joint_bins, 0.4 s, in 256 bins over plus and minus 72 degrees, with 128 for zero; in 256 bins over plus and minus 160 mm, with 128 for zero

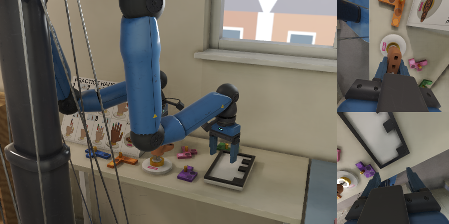R joints 20 -5 111 0 -106 -10, 384 -327 131, 0 0 -100, -17 -99 0, 74. L joints -43 7 99 0 -106 143, 370 -57 138, 0 0 -100, 98 17 0, 31. Torso joints 800. Base. Camera -655 -769 741, 78 50 -37, 54 -84 0

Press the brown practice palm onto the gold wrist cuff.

128 128 128 128 128 128 201 128 128 127 128 129 129 0 128 128 128 128
